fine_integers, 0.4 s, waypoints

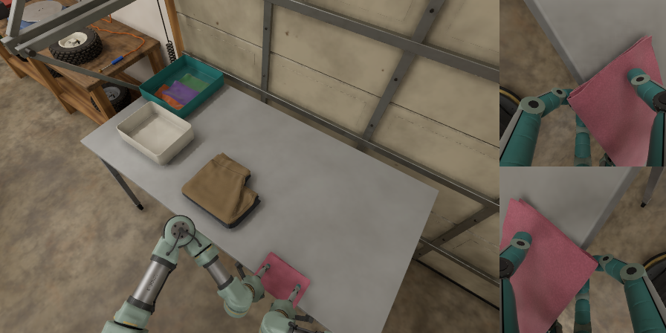R 482 -66 807, 50 0 -87, -87 -1 -50, 55, tips 0 -75 148, 13 8 147, -14 8 147. L 484 67 809, 51 1 -86, 86 1 51, 49, tips 0 67 149, 13 -8 147, -13 -8 146. Base. Camera 273 -50 1959, 45 33 -83, 59 -81 0
48174,-6619,80744,-19397,19218,-5164,5461,0,-7481,14846,1335,782,14670,-1370,753,14675,48372,6734,80913,19172,19306,5275,4945,0,6727,14880,1349,-806,14656,-1314,-764,14644,0,0,0

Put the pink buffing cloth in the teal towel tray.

48922,-6640,82803,-19383,19202,-5165,5686,0,-7900,14820,1370,817,14671,-1414,802,14670,49134,6665,83024,19160,19293,5273,4955,0,6889,14879,1289,-728,14656,-1353,-815,14646,-15,-3,0
